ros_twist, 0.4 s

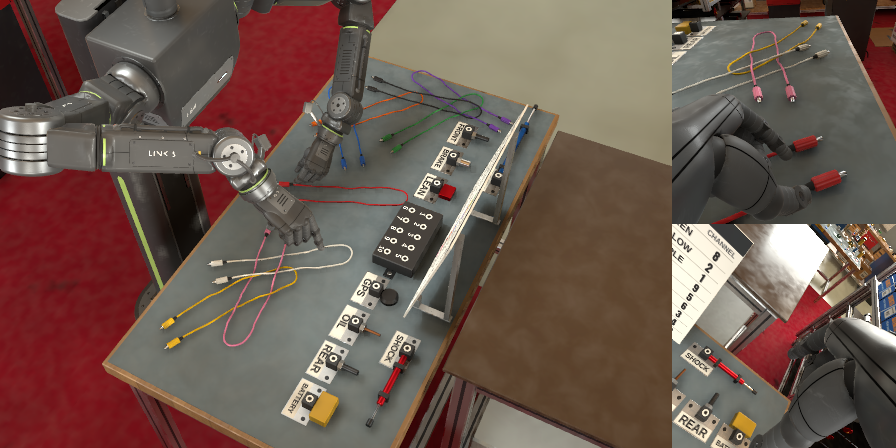R 498 -275 377, 0 0 -100, 100 0 0, 61, tips 13 -11 103, 13 89 104, 5 37 63, -9 34 56, -18 32 50. L 257 106 43, -54 -23 -81, -39 92 0, 15, tips 12 -20 105, 13 -58 105, 5 -36 62, -8 -34 55, -18 -33 50. Base. Camera 948 -920 1381, -31 54 -78, 89 46 -3

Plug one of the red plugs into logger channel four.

right_twist: {linear: {x: 0.000, y: 0.000, z: 0.000}, angular: {x: 0.00, y: 0.00, z: 0.00}}
right_gripper: {position: 0.061}
right_thumb: {thumb_x: 0.000, thumb_y: 0.000, thumb_z: 0.000}
right_index: {index_x: 0.000, index_y: 0.000, index_z: 0.000}
right_middle: {middle_x: 0.000, middle_y: 0.000, middle_z: 0.000}
right_ring: {ring_x: 0.000, ring_y: 0.000, ring_z: 0.000}
right_little: {little_x: 0.000, little_y: 0.000, little_z: 0.000}
left_twist: {linear: {x: -0.013, y: -0.004, z: -0.012}, angular: {x: 0.00, y: 0.00, z: 0.00}}
left_gripper: {position: 0.009}
left_thumb: {thumb_x: 0.000, thumb_y: -0.011, thumb_z: -0.001}
left_index: {index_x: 0.002, index_y: 0.006, index_z: -0.003}
left_middle: {middle_x: 0.000, middle_y: 0.000, middle_z: 0.000}
left_ring: {ring_x: 0.000, ring_y: 0.000, ring_z: 0.000}
left_little: {little_x: 0.000, little_y: 0.000, little_z: 0.000}
cmd_vel: {linear: {x: 0.000, y: 0.000}, angular: {z: 0.000}}
